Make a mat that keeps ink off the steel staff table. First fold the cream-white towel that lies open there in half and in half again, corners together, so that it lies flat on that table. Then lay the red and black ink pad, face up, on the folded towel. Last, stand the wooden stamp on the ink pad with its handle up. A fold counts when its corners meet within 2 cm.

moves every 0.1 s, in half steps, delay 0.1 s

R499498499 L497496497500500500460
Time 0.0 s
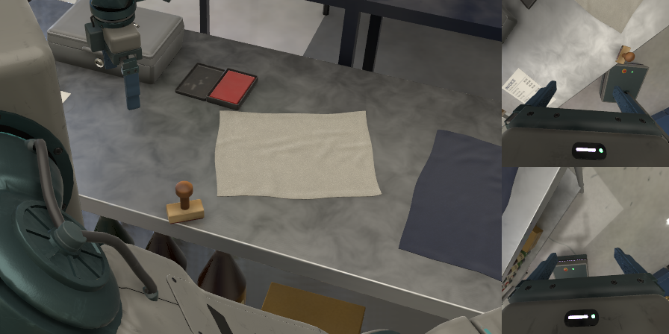C543 R616709381500600500542500409110e534654342 L452691504500600500543500410110e372592511

L504496502500498500460
L520496504500494500460
L532498505500492500500
R497496497 L553500508501488499500
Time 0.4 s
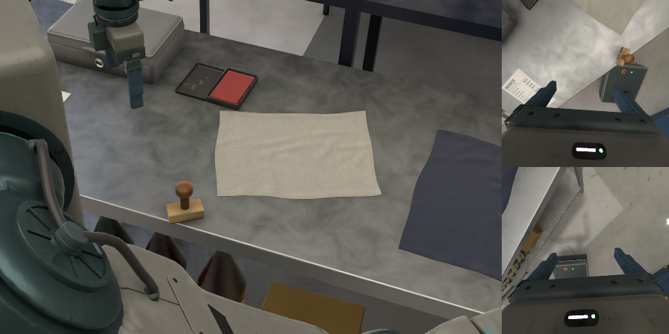C543 R616709381500600500542500409110e534654342 L453691505500600500544500410110e370600509

L577502510501482499500
L601502512501476499460
L628502515500468500460
L647504517501460501462
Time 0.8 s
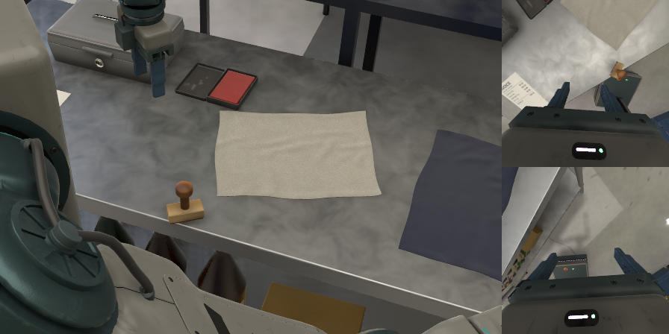C543 R616709381500600500542500409110e534654342 L465691507501600500553500415050e373633497

L658504520501454501500
L661502520501450501500
L660502523500448500500
L659502522500446500500
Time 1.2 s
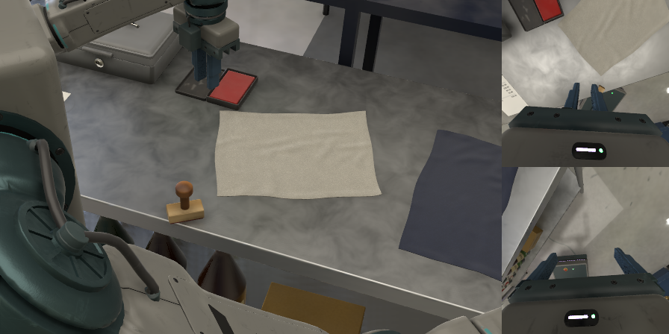C543 R616709381500600500542500409110e534654342 L490693511500600500572500431022e403661483

L659502525501444499500
L659502525503444500500
L658502526503444500500
L658504526503444500500
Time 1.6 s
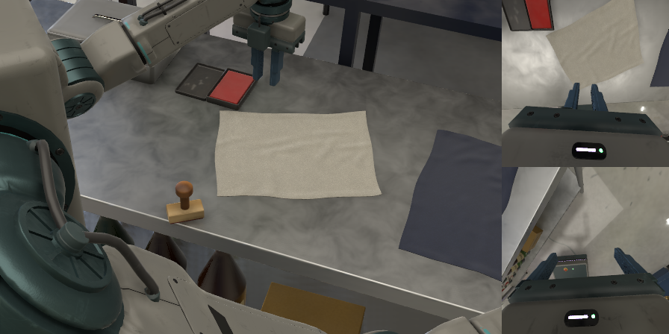C543 R616709381500600500542500409110e534655342 L515694515500600499590499456022e435666475

L656504527503446500500
L652504526503450500500
L642502524503458500500
L627502522503464497500
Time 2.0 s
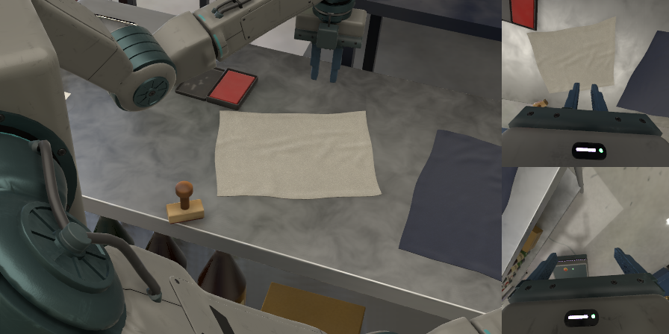C543 R616709381500600500542500409110e533655342 L537695519499600499598500480022e462658472

L608500520503470497500
L590500518503476497500
L570500514501482499500
L551500510503488500500
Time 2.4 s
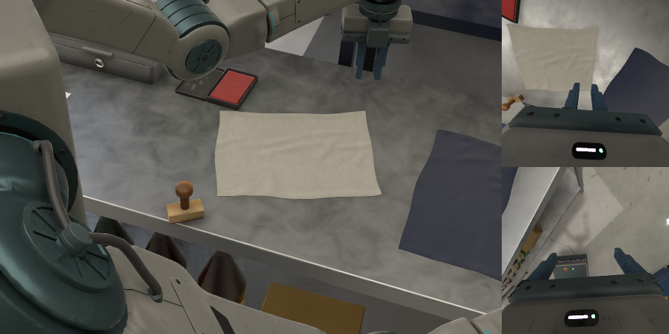C543 R616709381500600500542500409110e533655342 L558695522500600499600500498022e481643472

L531500507
L513498505501496499500
L501496501
hold
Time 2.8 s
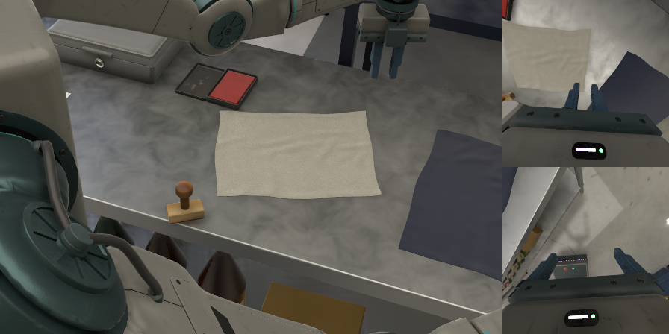C543 R616709381500600500542500409110e533655342 L564696523499600500600501502022e488633472

hold
hold
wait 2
L496496496
L493494495
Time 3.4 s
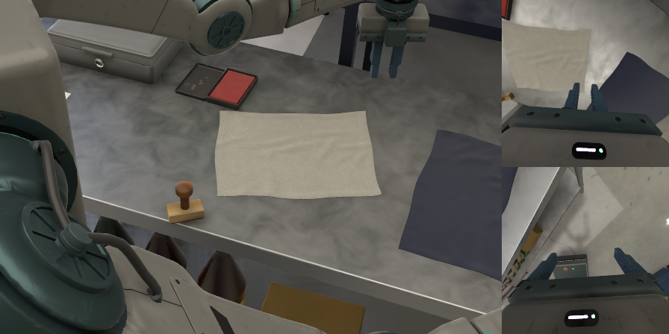C543 R616709381500600500542500409110e533655342 L564696523500600500600500503022e488633473

hold
hold
L496494496
hold
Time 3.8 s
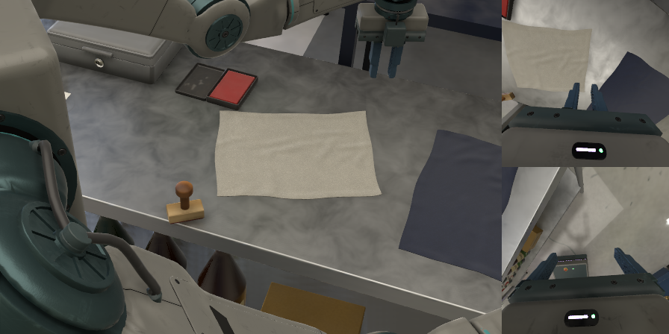C543 R616709381500600500542500409110e533655342 L563695523500600500600500503022e487634472

hold
L497496497
R499498499 L497498497
R499506499e506504503 L497506497e507500502
R499520499e506516503 L497518497e507514502
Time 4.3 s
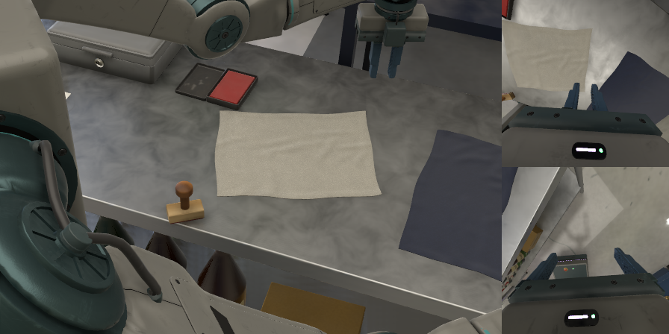C543 R616709381500600500542500409110e533655342 L563695523500600500600500503022e487635472

R499536499e506534503 L497536497e506530500
R499552499e506544503 L497550497e507540502
R499564499e504550502 L499564499e507544502
R499566499e504552502 L499566499e507546502
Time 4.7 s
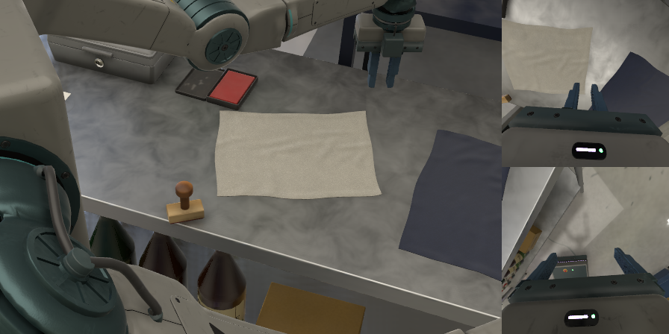C543 R616714381500600500542500409110e534660342 L563701523500600500600500503022e487640472

R497562497e504554502 L496562498e507548502
R497556497e504552502 L496556498e506550500
R497554497e504552502 L496552498e506550500
R497558497e506552503 L497556497e506548500
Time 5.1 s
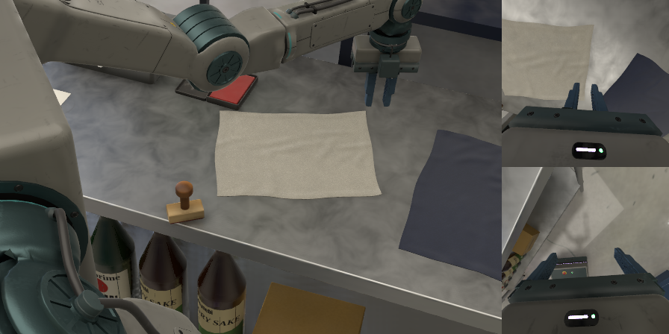C543 R616726381500600500542500409110e533669342 L563712523500600500600500503022e488649472

R499558499e506552503 L497556497e506548500
R499556499e506552503 L497554497e506550500
R499552499e506552503 L497552497e506550500
R499554499e506552503 L497554497e506550500
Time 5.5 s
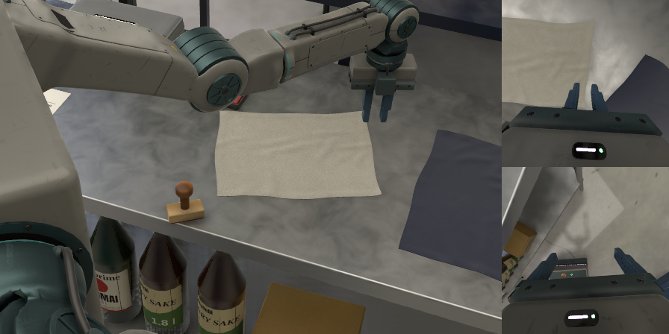C543 R616736381500600500542500409110e534678342 L563722523500600500600500503022e488658472

R499554499e504552502 L497554497e506550500
R499552499e504554502 L497552497e506550500
R499544499e504554502 L497544497e504552502
R499532499e504542502 L497530497e504540502
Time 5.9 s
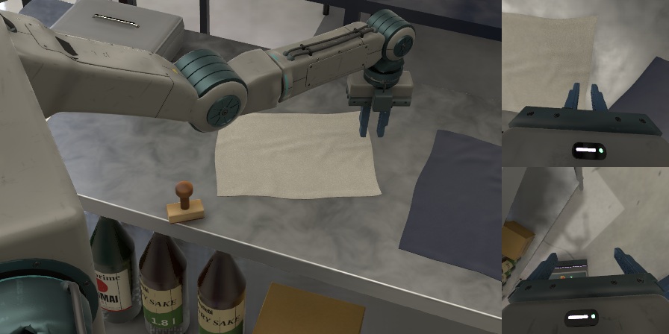C543 R616745381500600500542500409110e534688342 L563731523500600500600500503022e488667472

hold
hold
hold
L496498498
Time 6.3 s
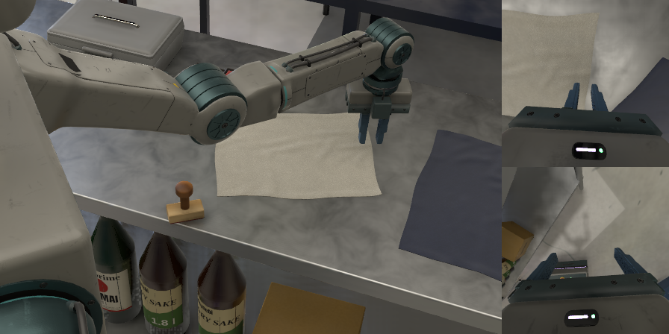C543 R616748381500600500542500409110e534693342 L563734523500600500600500503022e487673472

hold
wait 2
L497498497
L497502497
L500506497
